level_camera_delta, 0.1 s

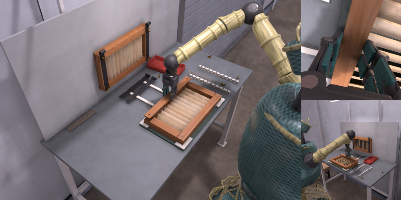R 111 1046 1151, 0 100 0, 79 0 -61, 39. Base. Camera 1127, 0 69 72, 100 0 0

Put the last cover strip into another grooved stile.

R500499500500500500490
